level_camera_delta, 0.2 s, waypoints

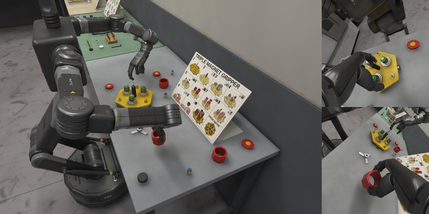R -12 679 616, 1 100 0, -31 1 95, 53, tips 15 11 124, 24 79 126, 6 79 125, -10 41 57, -21 41 52. L -138 639 1045, 0 100 0, 66 0 75, 73, tips 15 -3 124, 24 -91 126, 7 -90 126, -10 -41 66, -21 -39 59. Base. Camera 1597, 0 65 76, 100 0 0

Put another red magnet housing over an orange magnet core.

R476486548501491501485t501523496i499488499m500488497r499501499l500500500 L523496511500483499501t501500500i500500500m500499500r500500500l500499499 B500500500
